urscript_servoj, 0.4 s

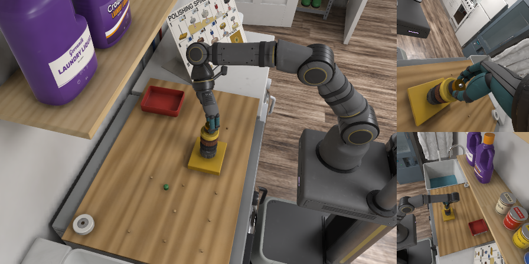R joints -4 36 -6 65 35 97 -121, 493 93 186, 1 0 -100, -47 88 0, 25, tips 12 20 104, 20 57 105, 6 58 105. Torso joints 540. Base. Camera 400 723 902, 13 -63 -76, -97 -23 3
servoj([-0.0678, 0.6350, -0.0969, 1.1357, 0.6171, 1.7012, -2.1078])
rq_move(177)
set_thumb([0.012, 0.020, 0.104])
set_index([0.020, 0.057, 0.105])
set_middle([0.006, 0.058, 0.105])
set_torso([0.540])
set_base([0.000, 0.000, 0.0000])

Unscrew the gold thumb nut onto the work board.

servoj([-0.0635, 0.6328, -0.0949, 1.0994, 0.6187, 1.7371, -2.0867])
rq_move(225)
set_thumb([0.014, 0.035, 0.100])
set_index([0.019, 0.050, 0.104])
set_middle([0.005, 0.051, 0.103])
